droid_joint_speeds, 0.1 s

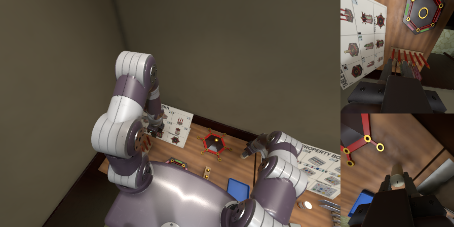R joints 18 87 11 53 0 29 -64, 515 -336 887, 0 0 -100, 72 -70 0, 37. L joints 10 13 40 119 -34 9 -66, 314 250 1114, 0 9 -100, -100 0 0, 28. Torso joints 954. Base. Camera 11 26 1820, 53 23 -81, 39 -92 0

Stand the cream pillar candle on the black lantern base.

[-0.43, -0.53, 0.37, 0.63, -0.01, -0.50, 0.10, 0.72, -0.01, 0.00, 0.01, -0.01, 0.00, 0.00, 0.01, 0.70, 0.000, 0.000, 0.000, 0.00]
